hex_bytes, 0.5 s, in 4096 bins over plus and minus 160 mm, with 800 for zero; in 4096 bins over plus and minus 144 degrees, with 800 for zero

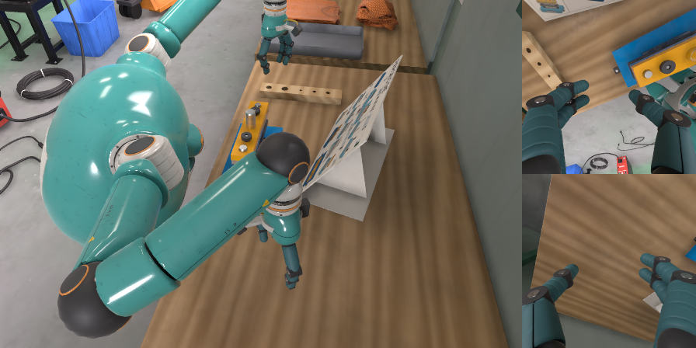R 27 570 358, 1 100 -1, -33 1 94, 86, tips 0 -52 145, 12 51 147, -12 51 147. L 33 533 974, 1 100 0, -65 0 -76, 55, tips 0 37 145, 12 -36 146, -12 -36 146. Base. Camera 784, -1 71 70, 100 1 0

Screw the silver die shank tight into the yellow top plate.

8008008008008008005018008008008008008008008008006923399657FD7FC7248F7800800800800800800800800800800800800
